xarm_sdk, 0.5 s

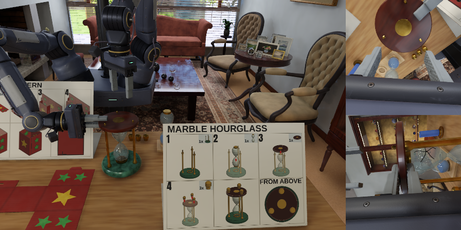R 475 100 191, -9 100 0, 0 0 -100, 12. L 456 162 299, -1 0 -100, -69 -73 0, 72. Base. Camera 1221 332 615, -89 0 -46, -2 100 3
right.set_servo_cartesian([474.8, 99.9, 190.9, -90.1, 0.3, 5.1])
right.set_gripper_position(91)
left.set_servo_cartesian([455.8, 162.3, 299.3, 179.8, 0.2, -43.2])
left.set_gripper_position(553)
base.move(0.0, 0.0, 0.0)

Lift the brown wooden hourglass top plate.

right.set_servo_cartesian([474.9, 99.6, 197.2, -90.0, 0.3, 5.3])
right.set_gripper_position(1)
left.set_servo_cartesian([455.7, 162.5, 299.5, 179.8, 0.2, -43.2])
base.move(0.1, 0.0, 0.0)
